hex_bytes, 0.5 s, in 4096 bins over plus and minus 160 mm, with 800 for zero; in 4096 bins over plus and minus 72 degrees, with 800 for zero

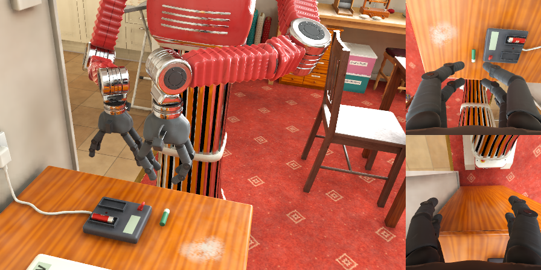R -206 611 854, 0 100 0, 98 0 -20, 126, tips 18 -74 147, 18 74 147, -18 74 147, -18 -74 147. L -44 478 614, 0 100 0, -99 0 16, 33, tips 18 25 147, 18 -24 146, -18 -24 146, -18 24 146. Camera 1410, 4 52 85, 100 -8 0

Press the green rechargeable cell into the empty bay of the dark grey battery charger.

8037FFA288008008000008008008008008008008008008008008008008047FBA248047FD800BCC800800800800800800800800800800800800
